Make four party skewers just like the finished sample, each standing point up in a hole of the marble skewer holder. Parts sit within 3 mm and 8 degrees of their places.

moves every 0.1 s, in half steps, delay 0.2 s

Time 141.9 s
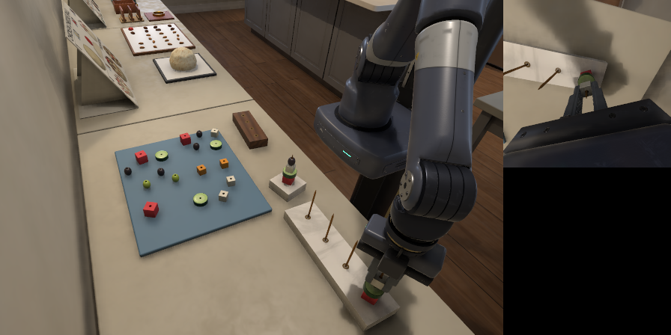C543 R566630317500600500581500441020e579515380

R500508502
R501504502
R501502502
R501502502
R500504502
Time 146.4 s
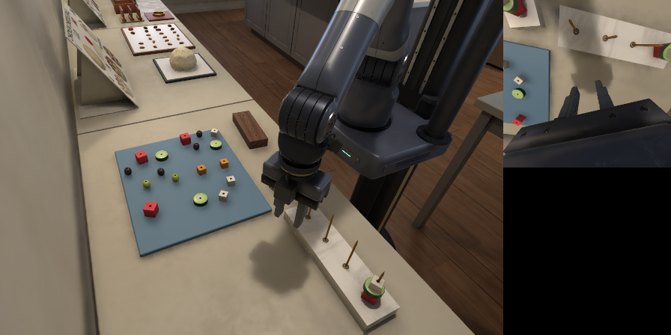C543 R523621348500600500581499441033e559506400

R420508559
R422506557
R422506559
R422508559
R422508557500500502503
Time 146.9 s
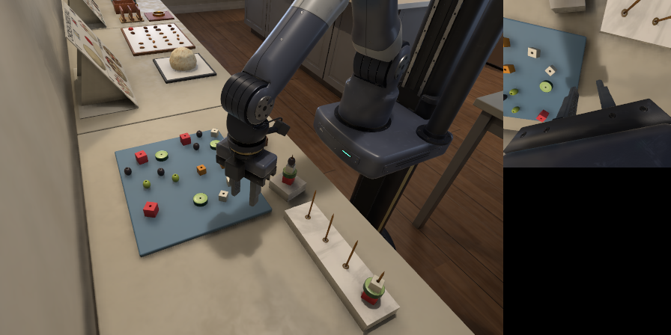C543 R502623363501600500581499441037e547508406

R424510558
R426510558500500500497
R429510555
R431508553
R429510553
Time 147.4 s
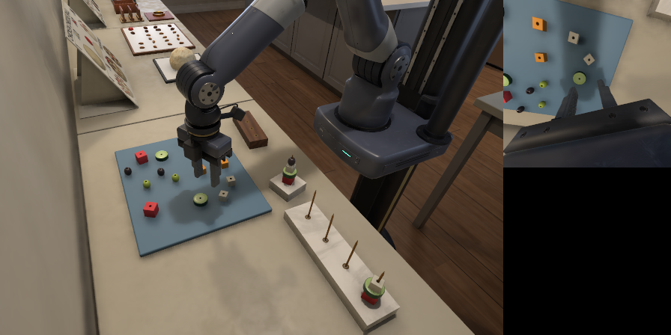C543 R481626379501600499581499441035e535514413

R430510551
R434508550
R437504548
R442508545
R449514541
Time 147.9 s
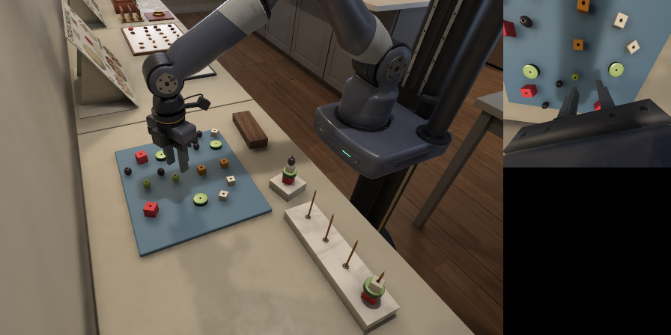C543 R460629394501600499581499441035e525522419

R462530530
R477544519
R488548507
R495544503
R500540500
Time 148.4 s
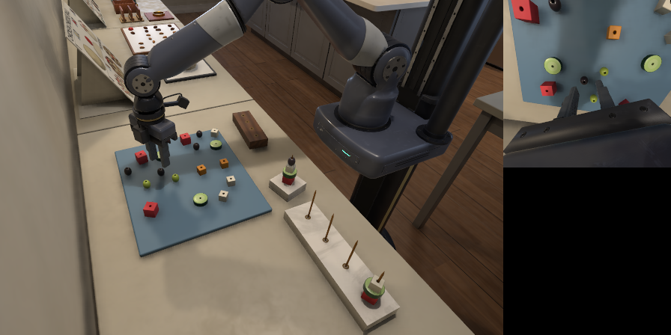C543 R450638401501600500581499441035e517532421

R502532500
R504516501
R502504500
hold
hold
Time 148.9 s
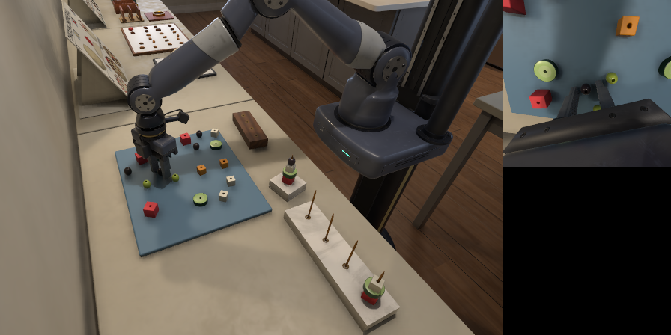C543 R450645401501600500581499441035e515535421

hold
R501498502
hold
hold
R502498500
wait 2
R501502502
R500504502
R500504502
hold
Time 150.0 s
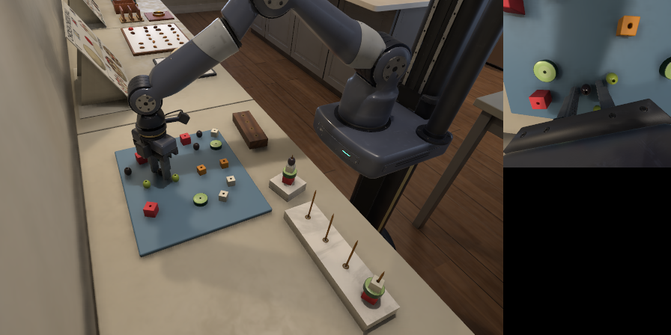C543 R450646401500600500581499441035e514536421

hold
R501498502500500500497
hold
R502498500500500500497
hold
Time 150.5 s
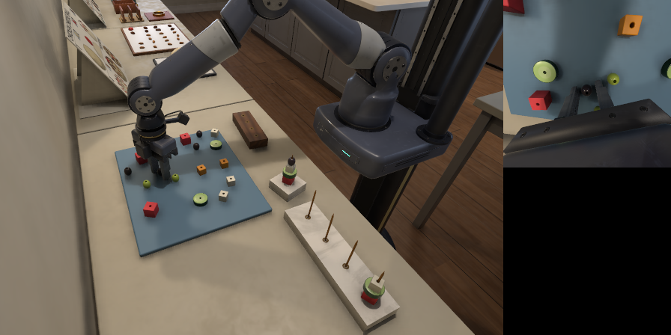C543 R450646401501600500581499441032e514536421

R502498500500500502497
hold
R501498502500500500497
hold
R500500500500500500497
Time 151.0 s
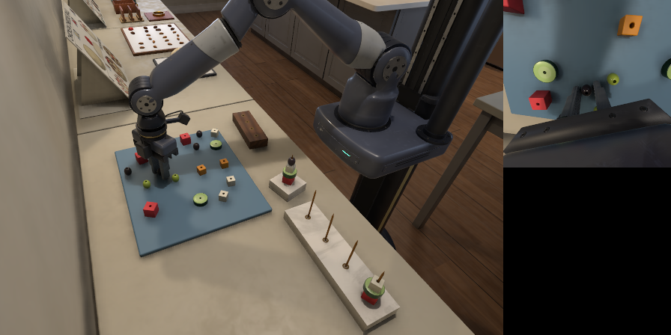C543 R450646401500600500581500441024e515536421

hold
R502498500500500500497
hold
R501498502500500500497
hold
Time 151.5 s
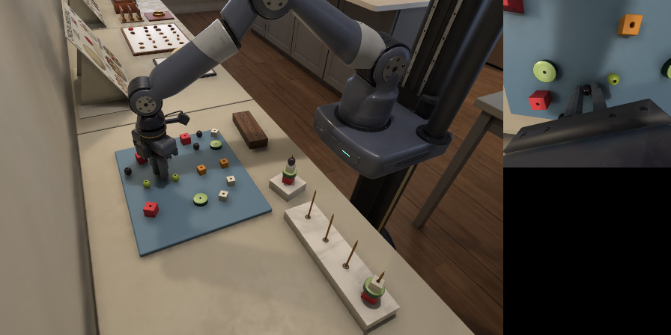C543 R450646401500600500581500441018e514536421

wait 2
R502486500
R502472500
R502460499
R505458497
R517458490
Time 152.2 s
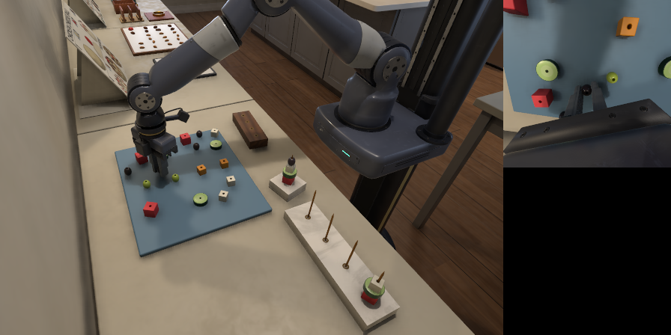C543 R450642401500600500581500441018e516533421

R529460482
R542470473
R549482467
R555488462
R559488461
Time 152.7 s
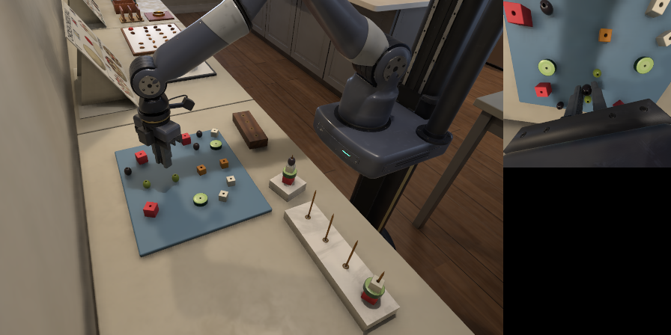C543 R457633396500600500581500441018e523524419

R562484457
R565482454
R568484451
R570486451
R569484453
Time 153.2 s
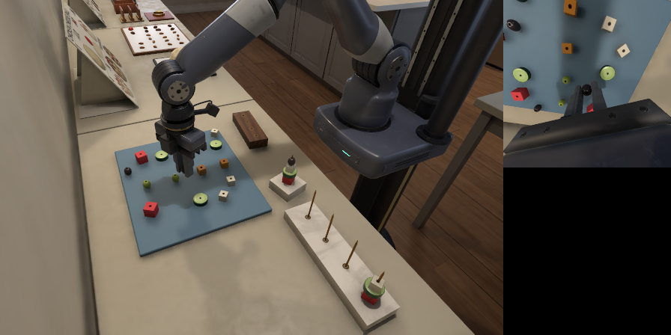C543 R474629384500600500581500441018e533516413

R572484452
R573484452
R576482451
R576482449
R577484445
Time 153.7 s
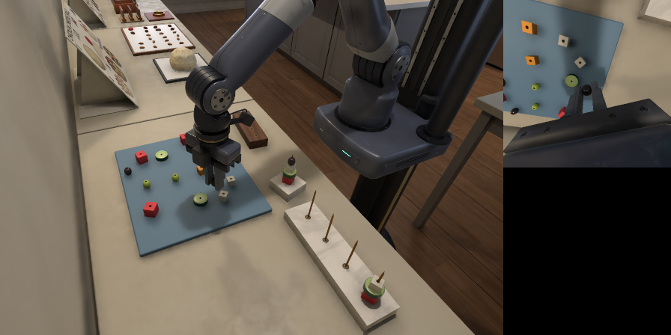C543 R495625368500600500581500441018e545509407

R577484445
R578484449
R578484449
R578484449
R578484449
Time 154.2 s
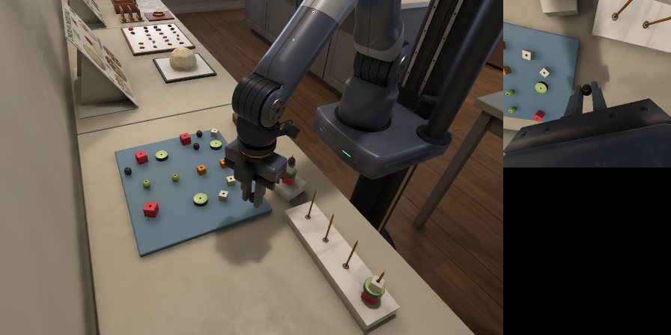C543 R514621355500600500581500441018e557505402

R576480451
R572480450
R568484451
R565486452
R562484455
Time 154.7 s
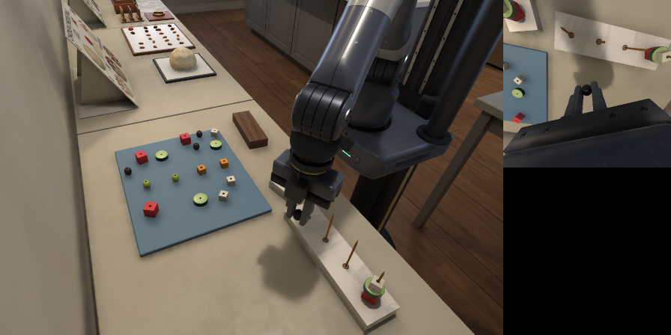C543 R537616339500600500581500441018e567504397

R560486457
R559488459
R559490459
R557490462
R550492465
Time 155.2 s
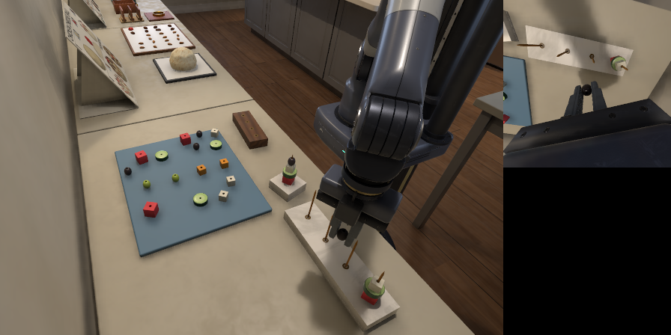C543 R552613327500600500581500441018e575505392

R545496468
R540506473
R532514479
R516522492
R504524499
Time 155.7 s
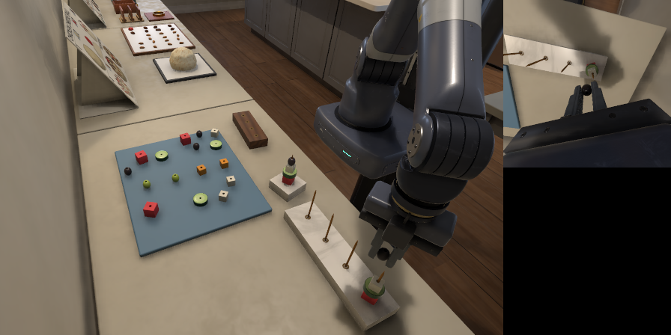C543 R565613318500600500581500441018e580508386

R500516502
R500506502
hold
hold
hold
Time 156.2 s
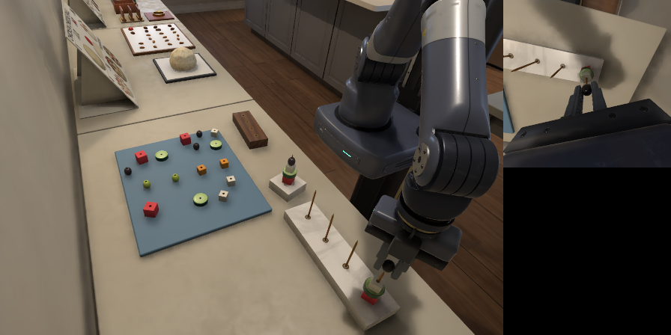C543 R566618317500600500581500441018e580510385

hold
hold
R497500503
hold
R500498502
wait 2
R501500502
R501502502
R501504504
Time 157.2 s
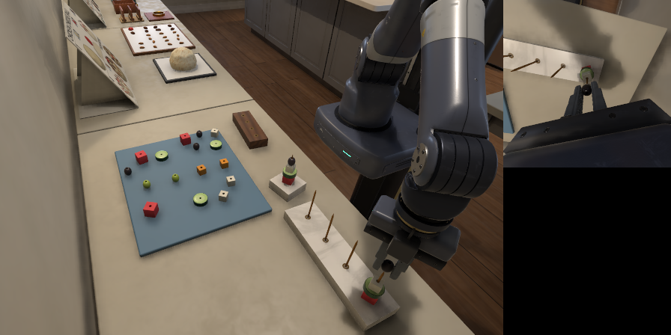C543 R566618317500600500581500441018e580510385

R501504504
R501504502
R501504502
R500504502
R500504502
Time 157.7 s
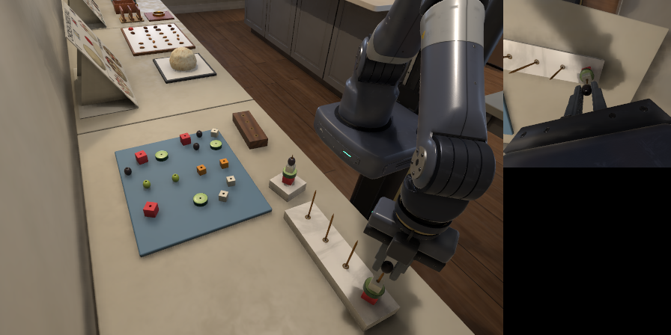C543 R566619317500600500581500441018e580510384

R500504502
R501506502
R501508502
R501508502
R501508502
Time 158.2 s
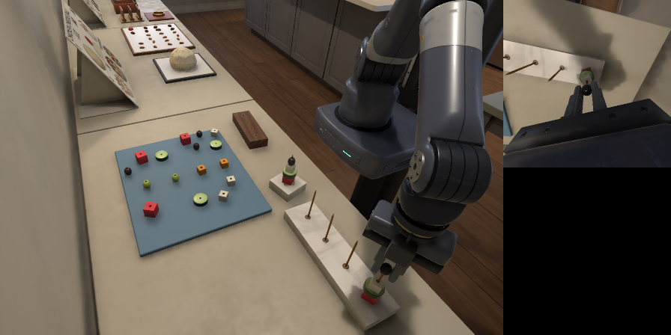C543 R566621317500600500581500441018e579511383

R501510502
R499510504
R499510504
R500510502
R500510500
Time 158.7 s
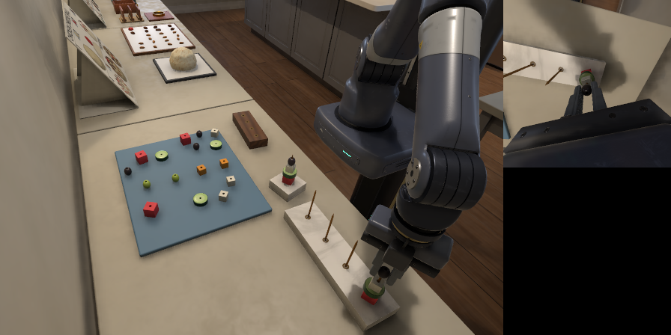C543 R566624318500600500581500441018e579512382

R500508502
R500506502
R499504504
hold
R501502502
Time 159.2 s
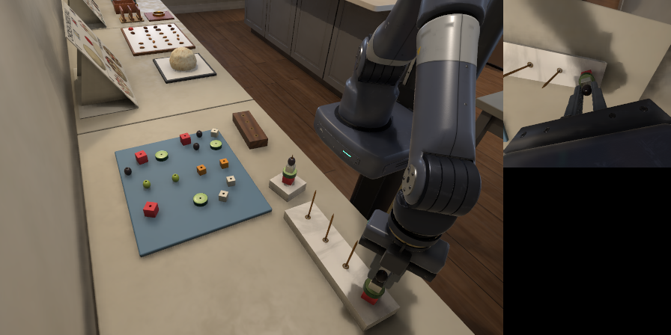C543 R566627317500600500581500441018e579513381

hold
R500502502
R498502501
R500502502
R501502502
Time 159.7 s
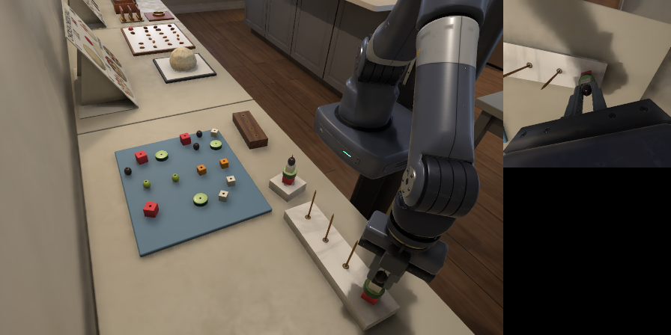C543 R566628318500600500581500441018e579514381

R501502502
hold
R500498502
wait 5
R501498502500500500513
hold
hold
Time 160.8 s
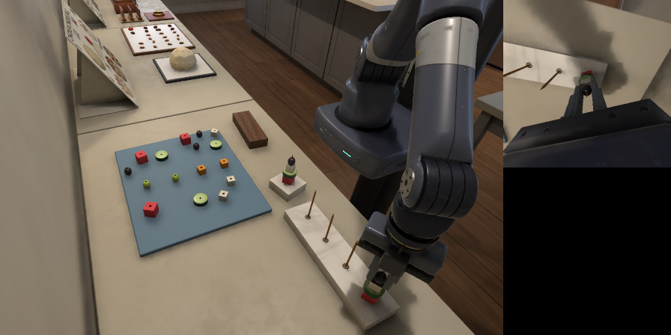C543 R566628318500600500581500441018e579514380

hold
R500488502
R500468500
R500454502
R499450504
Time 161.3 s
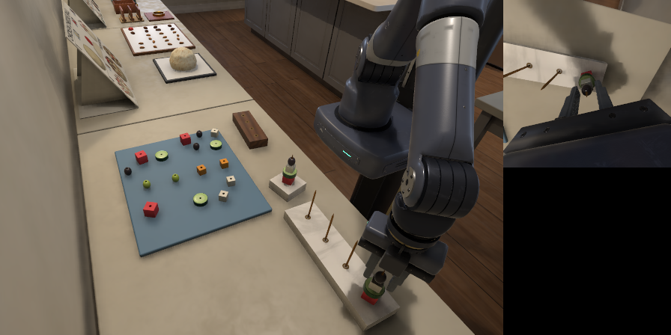C543 R566625317500600500581500441031e579513382

R499462504
R500482502
hold
hold
hold
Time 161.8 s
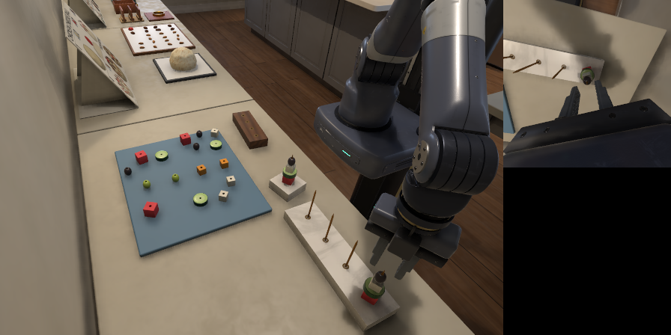C543 R566617318500600500581500441031e580509385

R488498507500498500500
R474498512500496500504
R463500518500494500500
R456500520500492500500
R449500523500492500500
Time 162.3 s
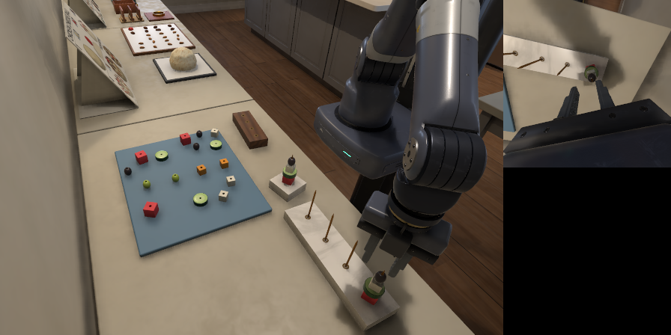C543 R561617320500600500582500443035e577509386

R446500526500492500500
R441500531500490500500
R435500531500488500500
R430502532500488502500
R428506534500488502505
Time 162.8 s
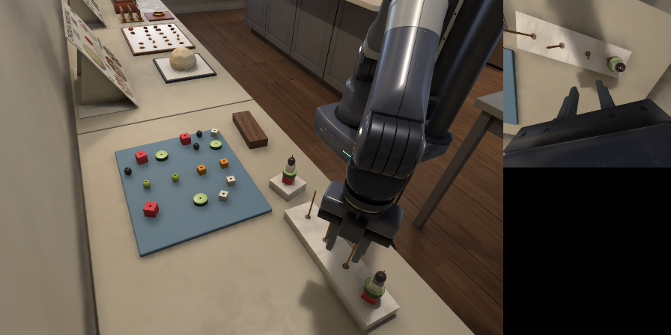C543 R545618327501600500587499451035e570508389

R424508535500488500500
R419508536500488500500
R414508539500486500500
R414508539500486500500
R410506540500486502500
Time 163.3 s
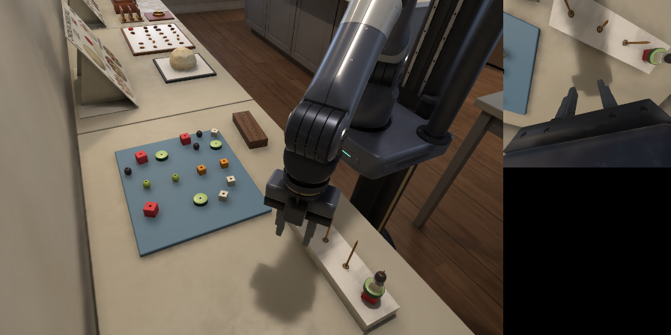C543 R524620336501600500592499462040e559510393

R410504538500486502505
R412506540500486500500
R412508540500486500500
R410508540500486502500
R412506538500486502500
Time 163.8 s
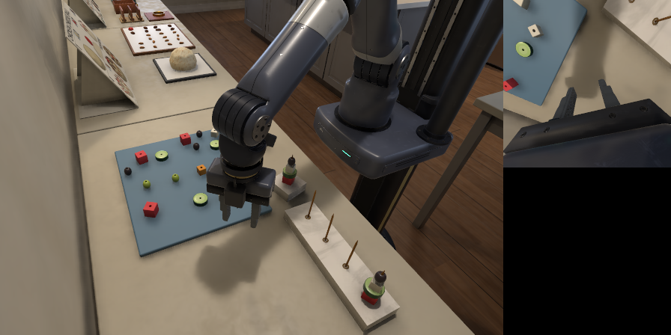C543 R497623348501600500597499476045e546515397

R414508541500486502500
R416508541500486502500
R416506539500490500503
R417506537
R421506536
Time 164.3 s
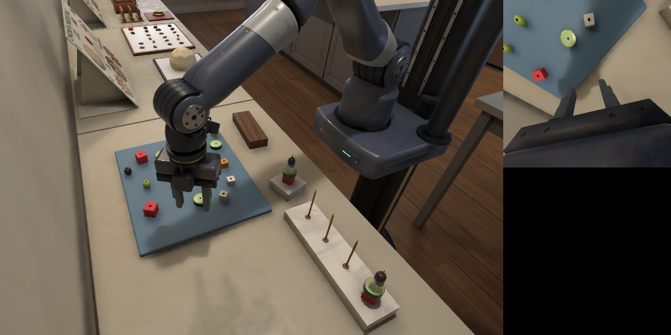C543 R475625357501600500599499487046e533523401

R426506535501500502497
R431510530
R438518528500500502497
R453532524
R471544518
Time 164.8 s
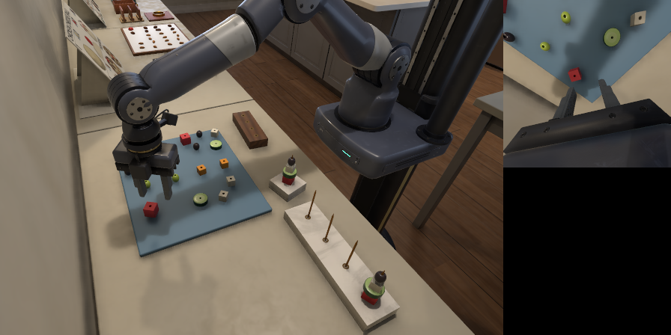C543 R455628366500600500599500488044e522535404

R487548509
R497546503
R502540500
R502534500
R502518500
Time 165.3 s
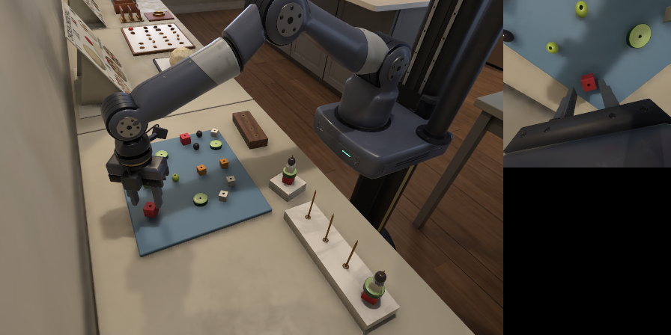C543 R451641368500600500599500488044e518544404

hold
hold
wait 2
R506500501
R508504500
hold
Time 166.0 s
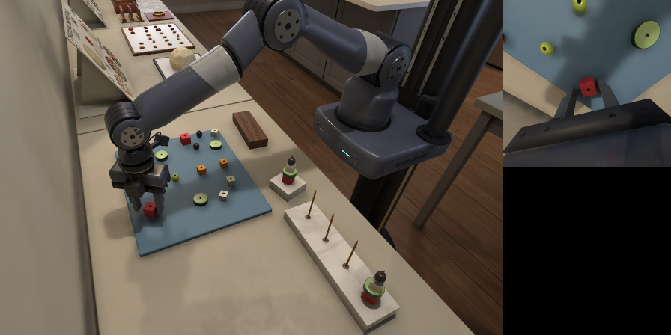C543 R451643368500600500599500487044e517545403

R504502501
R503500503500500500497
hold
R502498500500500500497
R502498500500500500497
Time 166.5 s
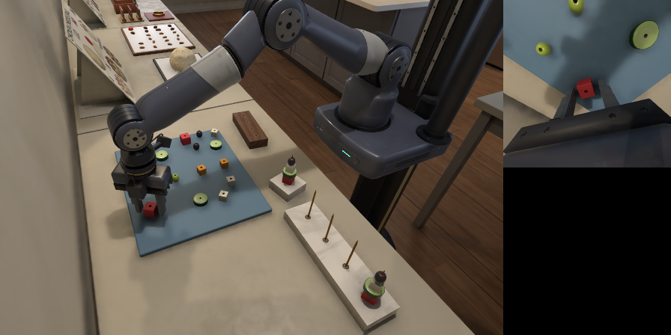C543 R452644368500600500599500487041e517545403

R501498502500500500497
R500498502500500500497
R500498502500500500497
R502498500500500500497
R502498500500500500497
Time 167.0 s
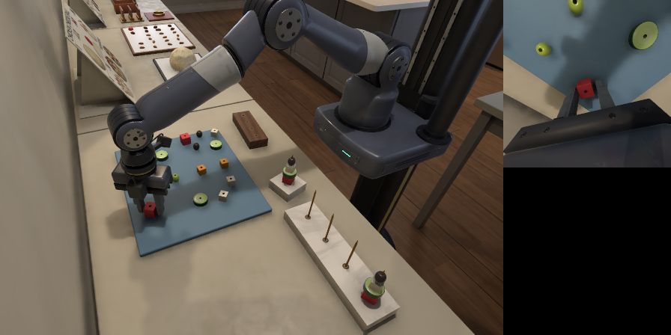C543 R452644368500600500599500487034e517545403

R501498502500500500497
R501500502500500500497
R501498502498500500497
R502498500498500500497
R501498502500500500497
